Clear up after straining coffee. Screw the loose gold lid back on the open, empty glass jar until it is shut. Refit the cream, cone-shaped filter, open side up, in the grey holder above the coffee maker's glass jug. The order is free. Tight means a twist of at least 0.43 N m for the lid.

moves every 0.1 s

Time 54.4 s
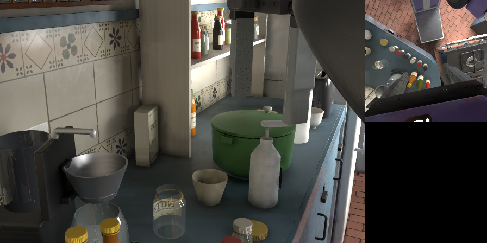C518 R523535359500600500532500405110e525504283

R501499501
R502502505
R503507513
R505514523500499500500
R507519532500498500500
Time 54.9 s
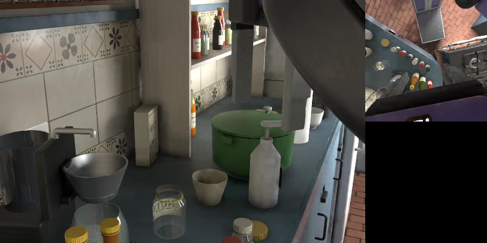C518 R524540367500600499533499406110e523504287

R508524539500498500500
R509528545500498500500
R510529548501498500500
R510530548501498500500e475513546
R510530548501497500500e474518550
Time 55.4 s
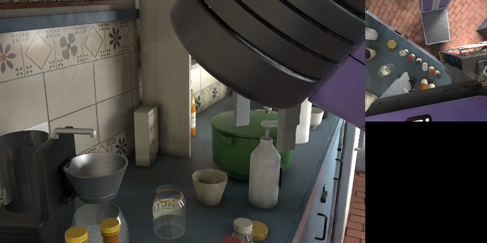C518 R529557392501600499537499407110e513503308

R510530549e480514550
R510530549501498501500e481522553
R510531549501497500500e485523553
R510530549e492516550
R510530548501498501500
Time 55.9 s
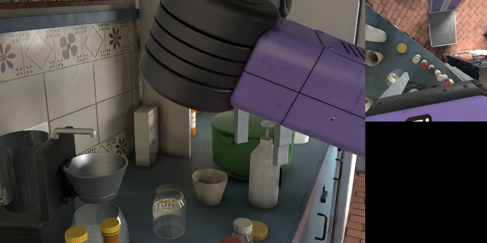C518 R534574419500600499541499409110e505513337

R511531548501497501500
R510530549
R510530549502498500500
R510530548502497500500
R510531547501497500500
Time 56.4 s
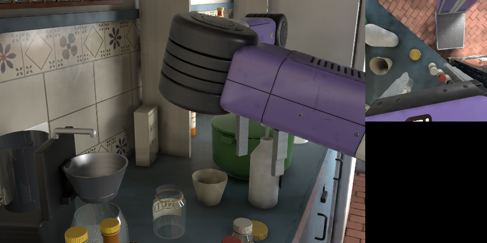C518 R539592445500600499546499411110e506522365

R509533546e513518543
R508538540501498501500
R506543530501497501500
R504544519501497500500
R502540509502498500500
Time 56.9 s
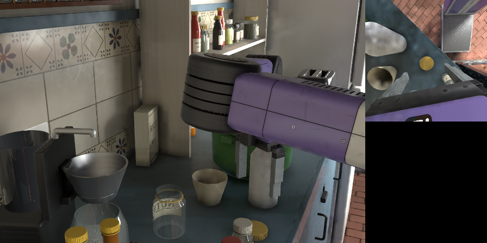C518 R543615462500600499550499413110e512536383

R500530503e500517504
R500519500501499500500e500507501
R500510499e500505501
R501504499
hold
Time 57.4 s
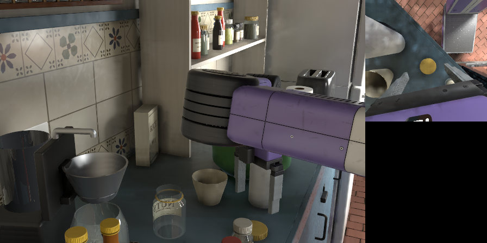C518 R543623463500600500551500414110e512541384

hold
R500498500
hold
R501500499500500500489
R500507497
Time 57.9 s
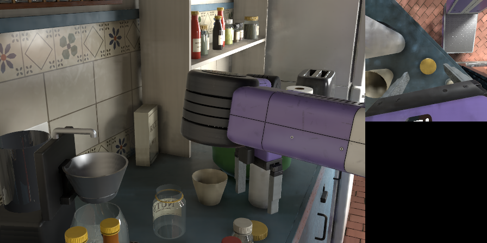C518 R543624463500600500551500414099e512542384

R498516495500500500482
R498524495
R499529495e499513499
R500526497
R500521499
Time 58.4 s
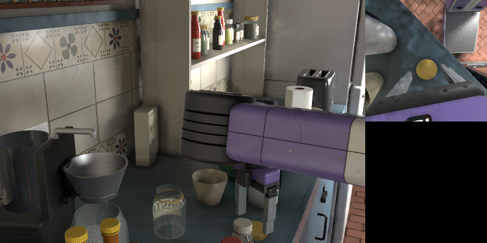C518 R542638461501600500551500414089e512548384

R500516499
R501511499500500501460
R501504499500500501460
R501501500500500500460
hold
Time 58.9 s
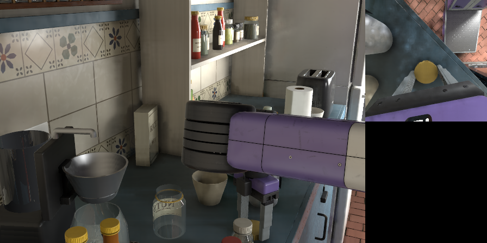C518 R542642461500600500551500414067e512552384

R501499499501500500460
R501498499500500500490
R501498499500500500490
R501499500500500500490
R500499499
